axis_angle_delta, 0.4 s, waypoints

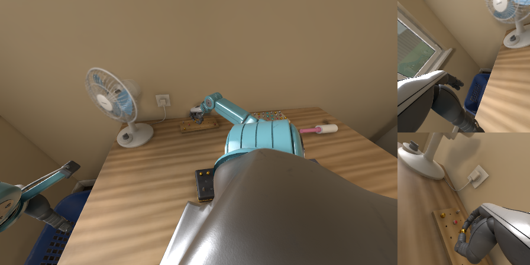R 386 -675 61, 5 -3 -100, 90 -43 6, 2, tips 18 34 106, 19 59 107, 7 44 66. L 471 -43 225, 0 0 -100, -100 0 0, 96, tips 15 12 123, 21 -106 124, 4 -106 125. Base. Head -68 42. Camera 123 -78 562, 28 -69 -67, -93 -38 0

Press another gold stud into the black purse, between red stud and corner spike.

right position: -4.9 4.2 3.5; rotation: 0.03 0.01 1.00 17.9; gripper: 0.0; thumb: 0.0 0.4 -0.2; index: 0.1 -0.6 -0.2; middle: 0.0 0.1 -0.3
left position: 0.0 0.0 0.0; rotation: 0.22 0.96 -0.14 0.1
base: 0.0 0.0 0.0
head: 0.1 0.1
